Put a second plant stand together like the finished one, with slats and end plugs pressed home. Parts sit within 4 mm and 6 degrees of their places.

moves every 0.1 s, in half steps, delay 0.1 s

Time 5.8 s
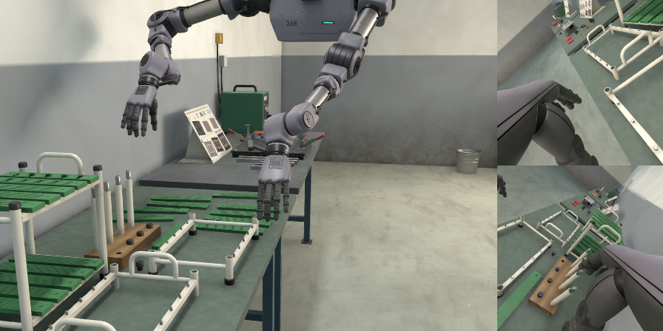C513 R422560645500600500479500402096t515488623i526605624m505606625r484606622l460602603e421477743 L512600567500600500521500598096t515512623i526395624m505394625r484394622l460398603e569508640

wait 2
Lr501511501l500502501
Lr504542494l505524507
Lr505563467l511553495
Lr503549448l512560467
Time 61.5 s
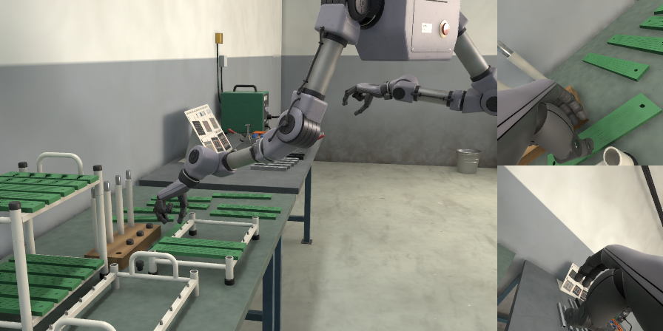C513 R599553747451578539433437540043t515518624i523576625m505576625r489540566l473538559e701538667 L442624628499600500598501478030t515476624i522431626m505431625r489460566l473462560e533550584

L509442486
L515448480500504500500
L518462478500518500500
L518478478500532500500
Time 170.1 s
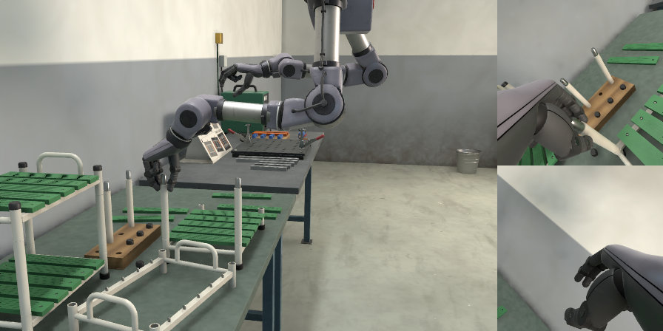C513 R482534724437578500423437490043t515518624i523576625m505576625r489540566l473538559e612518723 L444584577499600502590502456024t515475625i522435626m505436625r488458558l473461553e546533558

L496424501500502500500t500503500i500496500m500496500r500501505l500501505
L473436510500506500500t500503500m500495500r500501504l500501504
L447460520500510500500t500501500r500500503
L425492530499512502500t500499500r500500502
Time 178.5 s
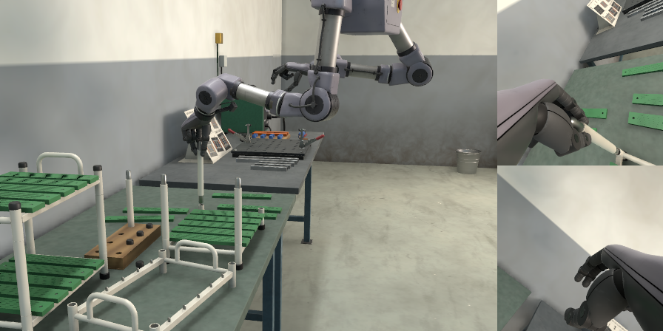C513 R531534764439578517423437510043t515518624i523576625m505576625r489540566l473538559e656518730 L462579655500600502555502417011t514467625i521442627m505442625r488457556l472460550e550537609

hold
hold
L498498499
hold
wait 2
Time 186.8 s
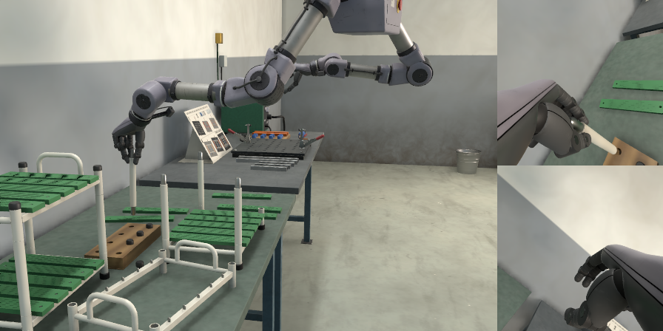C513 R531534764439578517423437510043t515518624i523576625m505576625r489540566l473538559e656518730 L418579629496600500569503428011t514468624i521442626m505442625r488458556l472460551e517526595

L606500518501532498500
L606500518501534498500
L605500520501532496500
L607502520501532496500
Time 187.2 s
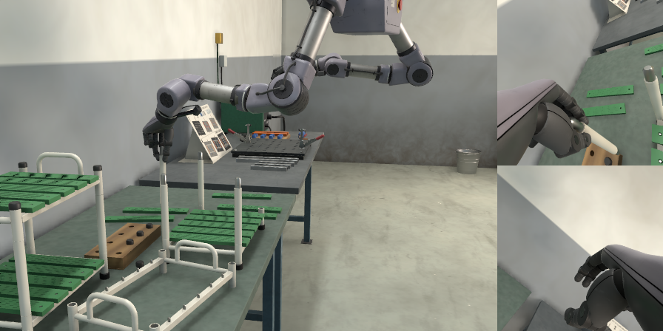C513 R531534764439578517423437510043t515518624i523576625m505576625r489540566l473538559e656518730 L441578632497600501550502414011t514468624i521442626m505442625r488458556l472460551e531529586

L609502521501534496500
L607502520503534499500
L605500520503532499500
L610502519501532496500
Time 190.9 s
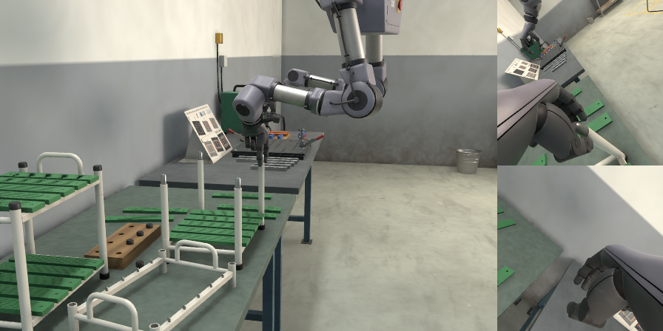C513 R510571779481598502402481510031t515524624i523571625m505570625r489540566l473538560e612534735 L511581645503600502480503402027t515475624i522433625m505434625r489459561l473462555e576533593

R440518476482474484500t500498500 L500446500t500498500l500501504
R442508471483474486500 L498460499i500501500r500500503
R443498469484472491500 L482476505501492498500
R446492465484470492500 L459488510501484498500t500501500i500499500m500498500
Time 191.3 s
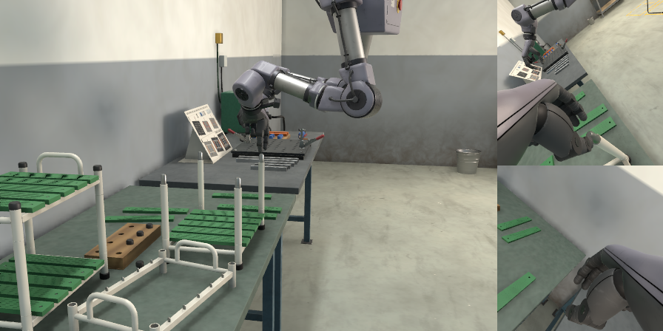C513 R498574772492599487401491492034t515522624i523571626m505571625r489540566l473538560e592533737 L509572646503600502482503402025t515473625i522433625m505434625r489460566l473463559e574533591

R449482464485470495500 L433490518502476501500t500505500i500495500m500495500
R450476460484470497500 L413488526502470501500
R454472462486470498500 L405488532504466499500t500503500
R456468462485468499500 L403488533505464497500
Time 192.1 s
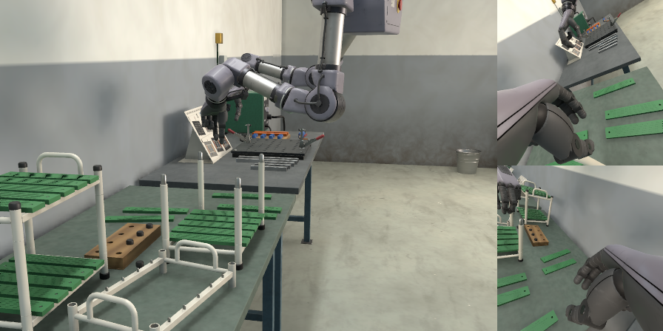C513 R480562755505594467414487450034t515522624i523571626m505571625r489540566l473538560e564522741 L473568658504599510527509404034t515478625i523429625m505429625r489460566l473463559e549536601

R470452463487468506500 L407486535509466497500
R474450464487468506500 L408486535509466497500
R476448465489468507500 L410488536508466496500
R478446465489468507500 L409488540508466496500
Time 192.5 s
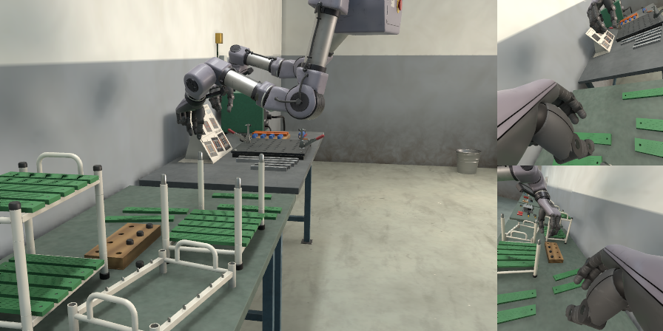C513 R475551747508592461429478433034t515522624i523571626m505571625r489540566l473538560e553514741 L453565665504598517550513414034t515478625i523429625m505429625r489460566l473463559e536535610

R480446466489470507500 L408486542508466496500
R483448469489472507500 L411486540507466498500
R487456475491474508500 L412486543508466496500
R491466482494482506500 L413482547508466496500
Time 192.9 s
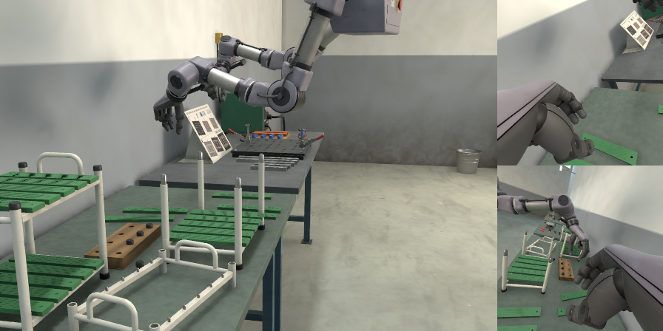C513 R471540740512589457446469421034t515522624i523571626m505571625r489540566l473538560e545506742 L434562674503597524570515430034t515478625i523429625m505429625r489460566l473463559e524531622

R496482492497490503500 L415478548506466496500
L415476548504464495500
L415470546501466496500
L421464541499466497500
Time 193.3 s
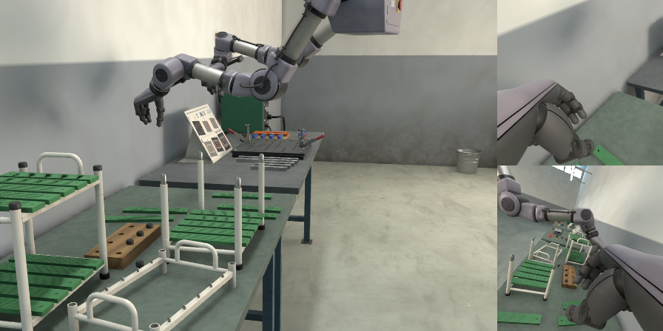C513 R471538739513589456450467420034t515522624i523571626m505571625r489540566l473538560e543504742 L415556684501596527586514450034t515478625i523429625m505429625r489460566l473463559e512522634

L423458536496464499500
L425450528496464499500
L428442514497464501500
R499500497 L434440502497466503500
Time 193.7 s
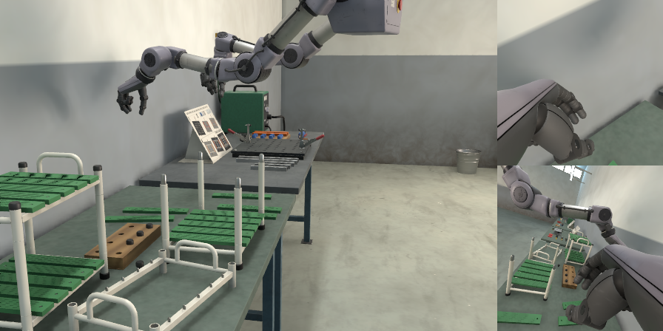C513 R471538739513589456450467420034t515522624i523571626m505571625r489540566l473538560e543504742 L399546690495597526596512473034t515478625i523429625m505429625r489460566l473463559e501509644

L449450496496472505500
R500500500 L464462494497480503500
L482480496497490501500
L494492498497496501500
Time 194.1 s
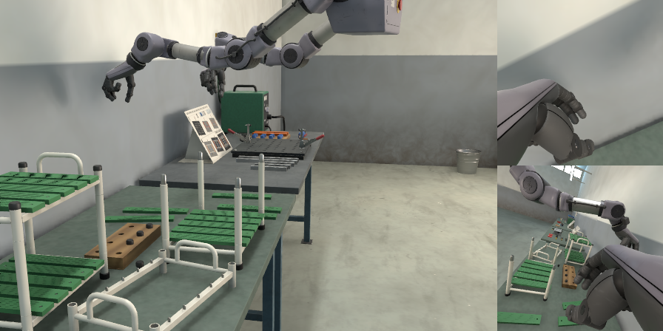C513 R471538739513589456450467420034t515522624i523571626m505571625r489540566l473538560e543504742 L391537689490597523598513488034t515478625i523429625m505429625r489460566l473463559e496501648

hold
hold
B500501501
B501501505
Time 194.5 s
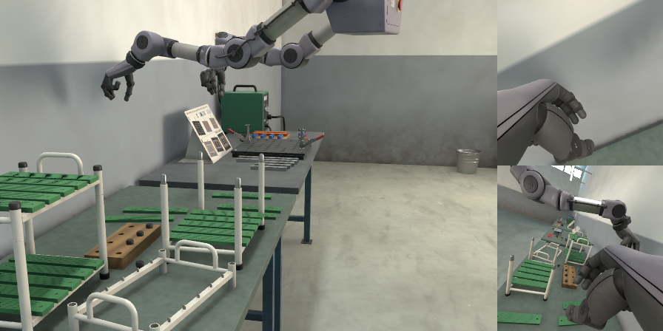C513 R471538739513589456450467420034t515522624i523571626m505571625r489540566l473538560e543504742 L391537688490597522598513488034t515478625i523429625m505429625r489460566l473463559e496501648

B502502512
B503503521
L499500497 B505504531
B506505540
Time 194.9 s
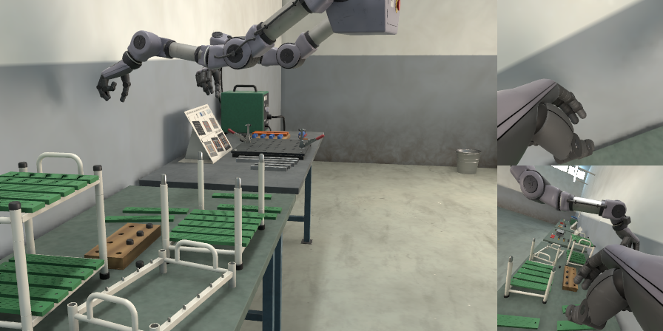C513 R465538732515589457455467417034t515522624i523571626m505571625r489540566l473538560e537504738 L388538676488597521599513494034t515478625i523429625m505429625r489460566l473463559e495501642

B507506547
B508508555
B510509561
B511510568
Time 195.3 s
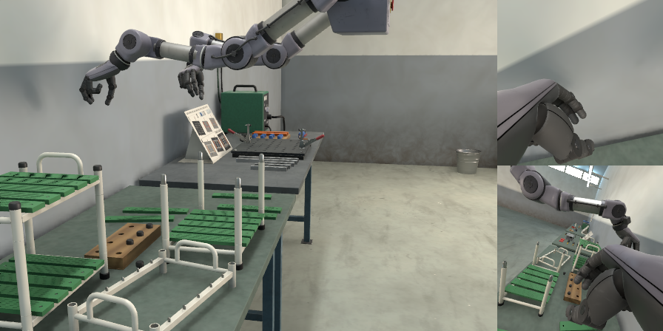C513 R450538710522589460469467411034t515522624i523571626m505571625r489540566l473538560e520504728 L383538643485597519599513510034t515478625i523429625m505429625r489460566l473463559e494502625

B511510571
B511511577
B512512582
B512512582
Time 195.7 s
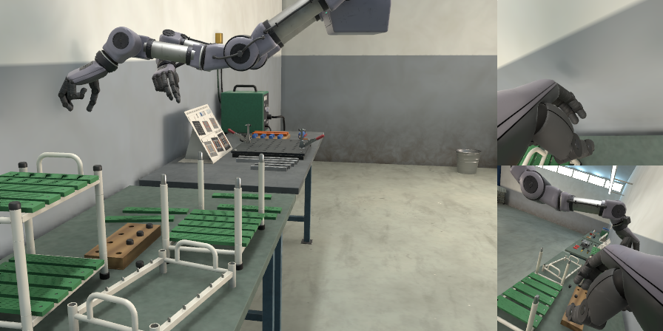C513 R436538675531589466489467406034t515522624i523571626m505571625r489540566l473538560e500504708 L385537595481597516594513531034t515478625i523429625m505429625r489460566l473463559e497502603

B512512584
B512512583
B512512583
B512511583
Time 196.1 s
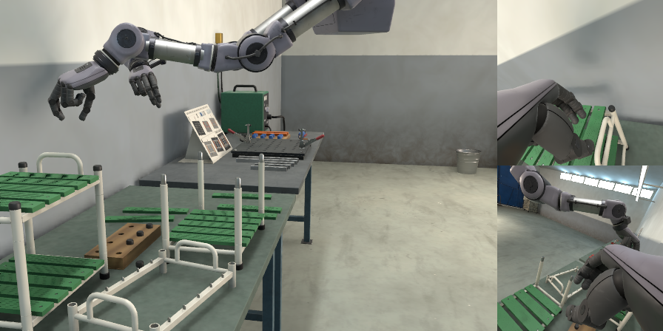C513 R429538634538589474513468406034t515522624i523571626m505571625r489540566l473538560e484504682 L400538544478597511583513554034t515478625i523429625m505429625r489460566l473463559e507502579

B512511578
B512511576
B511510571
B509509566
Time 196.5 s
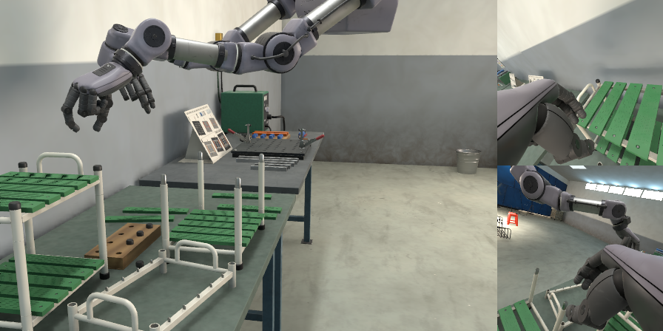C513 R432538597543589483533467412034t515522624i523571626m505571625r489540566l473538560e475504656 L423537502476597505569513571034t515478625i523429625m505429625r489460566l473463559e520502561

B508508559
B508507553
B507506545
B506505536
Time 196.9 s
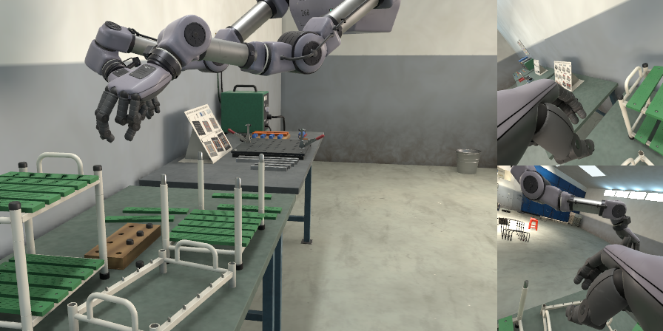C513 R440538571545589490547468418034t515522624i523571626m505571625r489540566l473538560e472504636 L446537477476597501557513581034t515478625i523429625m505429625r489460566l473463559e532502550

B505504528
B503503519
B501501510
hold
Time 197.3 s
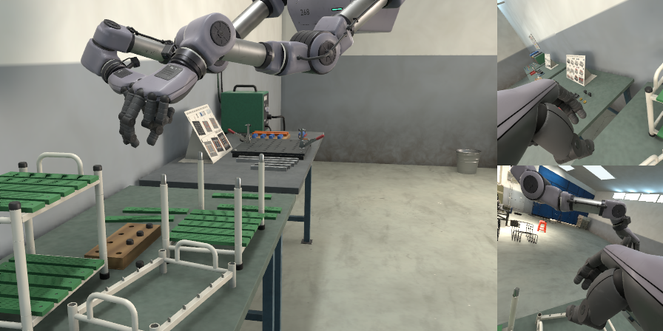C513 R444538562545589493552467421034t515522624i523571626m505571625r489540566l473538560e472504629 L456537468476597500552513584034t515478625i523429625m505429625r489460566l473463559e537501546

hold
hold
hold
hold
R500504500 L500504500
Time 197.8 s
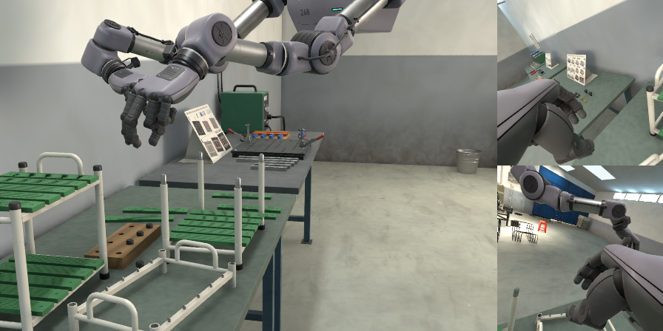C513 R443538562545589493552467421034t515522624i523571626m505571625r489540566l473538560e472504629 L455537468476597500552513584034t515478625i523429625m505429625r489460566l473463559e537501546

R500512500e500512500 L500512500e500512500
R500522500e500524500 L500522500e500524500
R500530500e500534500 L502532501e500534500
R500536500e500538500 L500536500e500538500
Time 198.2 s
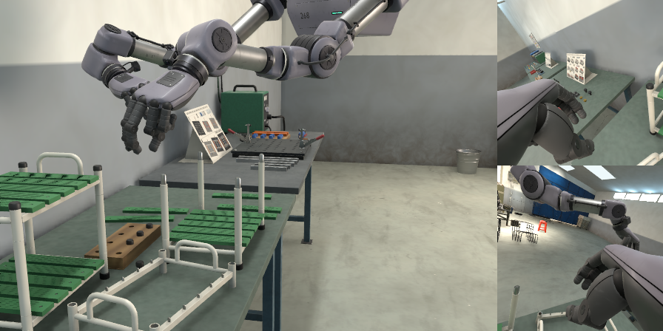C513 R444542562545589493552467421034t515522624i523571626m505571625r489540566l473538560e472509629 L455542468476597500552513584034t515478625i523429625m505429625r489460566l473463559e537506546

R500542500e500542500 L500542500e500542500
R500550500e500544500 L500550500e500544500
R500554500e500544500 L500554500e500544500
R500550500e500542500 L500552500e500544500
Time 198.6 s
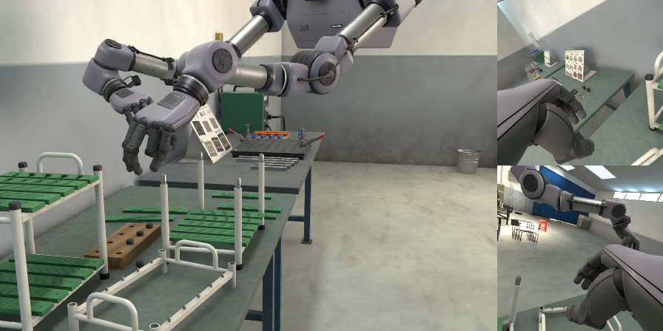C513 R443553562545589493552467421034t515522624i523571626m505571625r489540566l473538560e472518629 L455552468476597500552513584034t515478625i523429625m505429625r489460566l473463559e537515546

R500544500e500542500 L500544500e500542500
R500542500e500542500 L500540500e500542500
R500542500e500542500 L500542500e500542500
R500540500e500542500 L500540500e500542500
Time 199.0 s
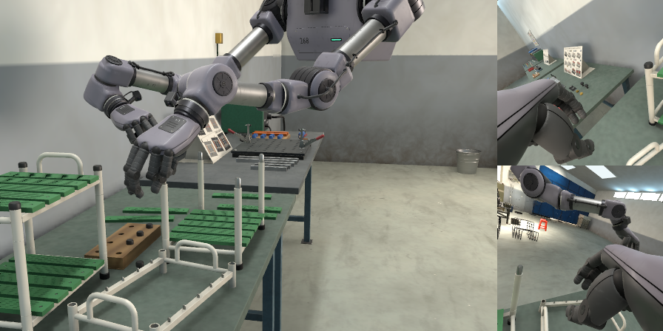C513 R443562562545589493552467421034t515522624i523571626m505571625r489540566l473538560e472526629 L455562468476597500552513584034t515478625i523429625m505429625r489460566l473463559e537524546

R500542500e500542500 L500542500e500542500
R500540500e500542500 L500540500e500542500
R500540500e500542500 L500540500e500542500
R500542500e500542500 L500542500e500542500
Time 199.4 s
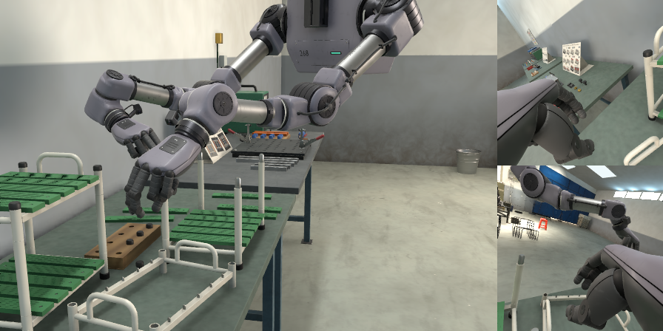C513 R443571562545589493552467421034t515522624i523571626m505571625r489540566l473538560e472535629 L455570468476597500552513584034t515478625i523429625m505429625r489460566l473463559e537533546

R500542500e500542500 L500542500e500542500
R500540500e500542500 L500540500e500542500
R500542500e500542500 L500542500e500542500
R500542500e500542500 L500542500e500542500
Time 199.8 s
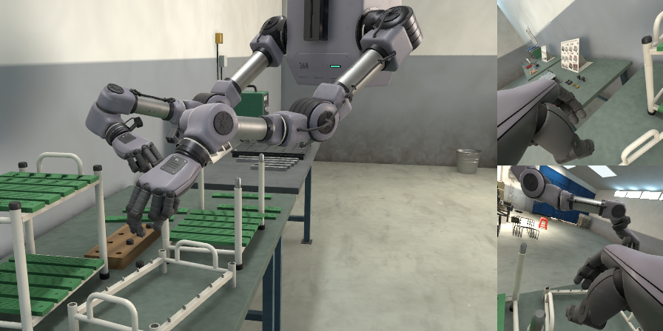C513 R443580562545589493552467421034t515522624i523571626m505571625r489540566l473538560e472544629 L455579468476597500552513584034t515478625i523429625m505429625r489460566l473463559e537542546

R500540500e500542500 L500540500e500540500
R500542500e500542500 L500542500e500542500
R500540500e500542500 L500540500e500542500
R500540500e500542500 L500540500e500542500
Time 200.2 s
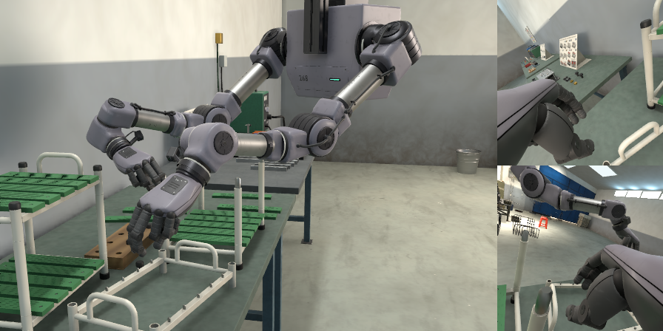C513 R443588562545589493552467421034t515522624i523571626m505571625r489540566l473538560e472553629 L456588468476597500552513584034t515478625i523429625m505429625r489460566l473463559e537551546

R500542500e500544500 L500542500e500542500
R500542500e500542500 L500542500e500540500
R500540500e500542500 L500540500e500540500
R500542500e500542500 L500540500e500542500
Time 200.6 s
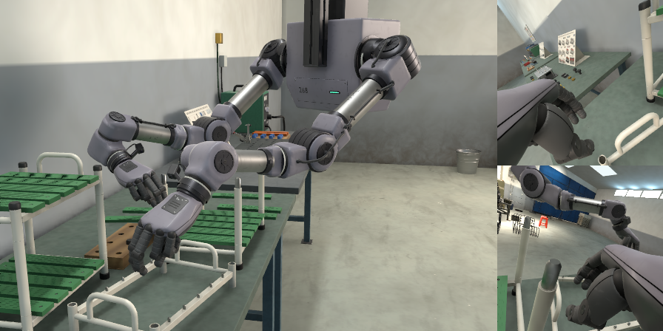C513 R443597562545589493552467421034t515522624i523571626m505571625r489540566l473538560e472562629 L455597468476597500552513584034t515478625i523429625m505429625r489460566l473463559e537559546

R500540500e500542500 L500540500e500542500
R500542500e500542500 L500544500e500542500
R500542500e500542500 L500544500e500542500
R500542500e500542500 L500542500e500542500
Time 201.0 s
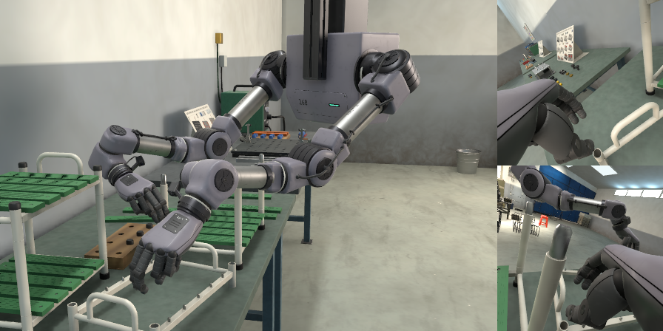C513 R443606562545589493552467421034t515522624i523571626m505571625r489540566l473538560e472571629 L455606468476597500552513584034t515478625i523429625m505429625r489460566l473463559e537568546

R500538500e500542500 L500536500e500542500
R500530500e500542500 L500530500e500540500
R500522500e500534500 L500522500e498532499
R500514500e500518500 L500514500e500518500
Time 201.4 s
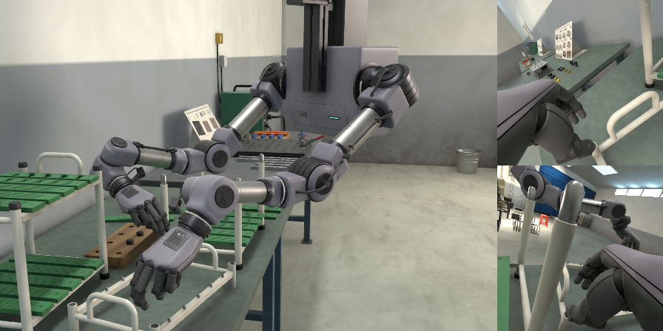C513 R444613562545589493552467421034t515522624i523571626m505571625r489540566l473538560e472579629 L456613468476597500552513584034t515478625i523429625m505429625r489460566l473463559e537577546

hold
hold
hold
hold
R503522499 L504522501
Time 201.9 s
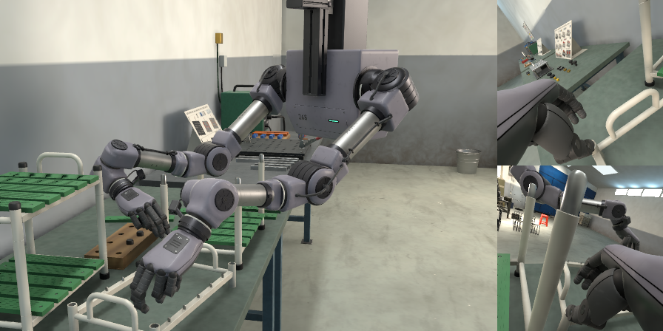C513 R444613562545589493552467421034t515522624i523571626m505571625r489540566l473538560e472580629 L455613468476597500552513584034t515478625i523429625m505429625r489460566l473463559e537577546

R505540497 L508542501
R505546497 L508548501
R503540499 L504540499
R498534499 L500534500
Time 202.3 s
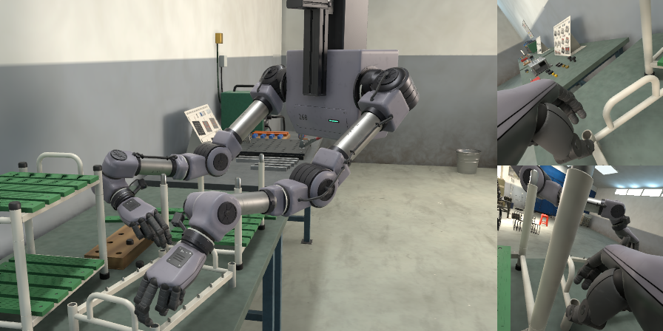C513 R444622562546589493552467421034t515522624i523571626m505571625r489540566l473538560e472580628 L457622468476597500552513584034t515478625i523429625m505429625r489460566l473463559e538579546

R500528500 L500530500
R502518501 L502520501
R500506500
L500504500
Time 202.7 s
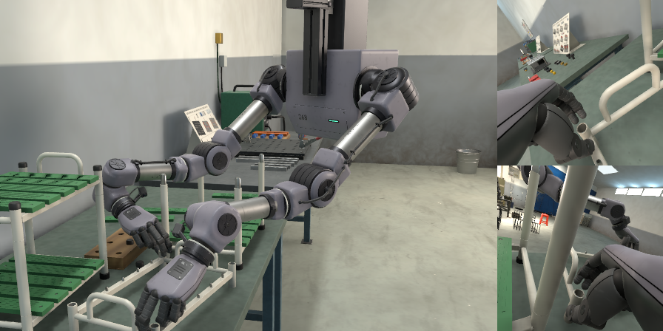C513 R444626562545589493552467421034t515522624i523571626m505571625r489540566l473538560e472579628 L457625468476597500552513584034t515478625i523429625m505429625r489460566l473463559e538579546

Rt500502500i500498500m500499500 Lt500497500i500502500m500502500
Rt500505500i499494500m500496500 Lt500494500i500505500m500505500
Rt500505500
Rt500505500i499494500m500496500 Lt500495500i500505500m500505500
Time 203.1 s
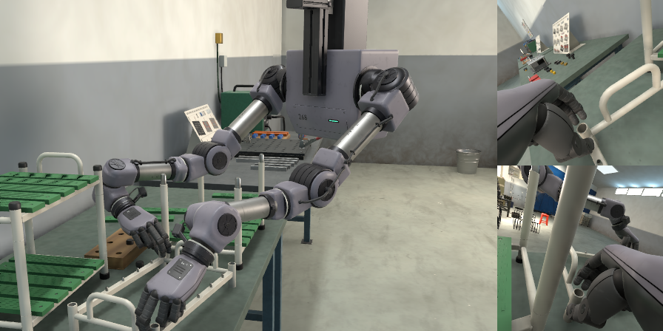C513 R444626562545589493552467421026t515526624i522567626m505568625r489540566l473538560e472579628 L457625468476597500552513584026t516473625i522433625m505433625r489460566l473463559e538579546

Rt500504500i499494500m500496500 Lt499495500i500505500m500505500
Rt500504500i499494500m500496500 Li499505500m500505500
Rt500504500i499494499m500496500 Lt499496500i499505500m500505500
Rt500504500i500499499m500496500 Lt500495500i499506500m500505500
